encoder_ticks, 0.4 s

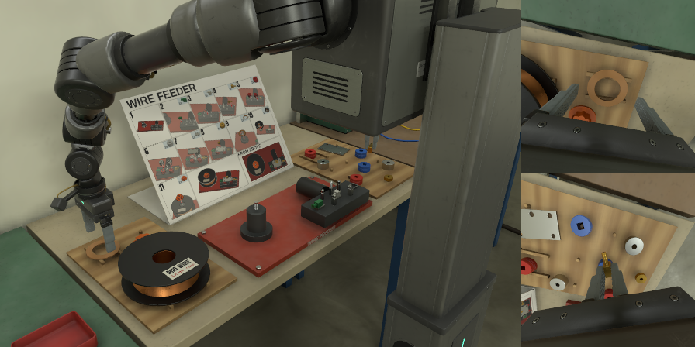R joints 65 63 -109 93 -49 -14 -1, 391 -483 90, 0 0 -100, -88 -48 0, 13. L joints 72 26 -128 53 -44 12 -145, 573 373 58, 0 0 -100, 100 -3 0, 102. Torso joints 940. Base. Camera -414 755 731, 65 -61 -46, -69 -73 -1
2784,2761,808,3106,1495,1893,2036,13,2871,2346,597,2647,1553,2179,398,102,940,0,0,2048

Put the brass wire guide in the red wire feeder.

2784,2739,837,3307,1405,1773,2349,0,2871,2346,597,2647,1553,2180,398,102,939,0,0,2048
